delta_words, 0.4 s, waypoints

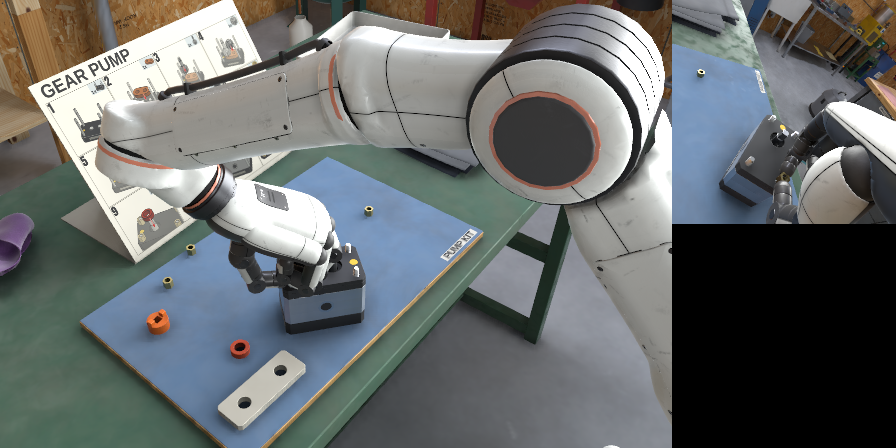R -61 608 596, 2 100 0, 98 -2 20, 0, tips 24 52 154, 26 80 156, 9 64 89, -14 61 79, -31 59 72. Base. Camera 708, 0 64 77, 100 0 0

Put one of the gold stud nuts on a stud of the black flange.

R left 1 down 1 cw 16t500505498i500495498m500500500r500500500l501500500 B500500500
